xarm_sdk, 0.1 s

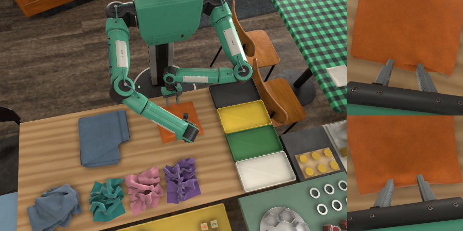R 620 -38 41, -34 -1 -94, -3 100 0, 48. L 420 -45 43, 34 1 -94, 4 -100 0, 48. Base. Camera 1034 -239 1293, -39 13 -91, 25 97 3
right.set_servo_cartesian([620.4, -38.1, 41.1, 179.8, -19.8, -178.0])
right.set_gripper_position(368)
left.set_servo_cartesian([419.9, -45.1, 43.5, 180.0, -19.6, 2.1])
left.set_gripper_position(368)
base.move(0.0, 0.0, 0.0)

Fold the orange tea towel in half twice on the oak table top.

right.set_servo_cartesian([620.5, -38.7, 39.1, 179.8, -19.8, -178.1])
left.set_servo_cartesian([419.9, -45.1, 40.2, 180.0, -19.6, 2.0])
base.move(-0.1, 0.1, 0.0)
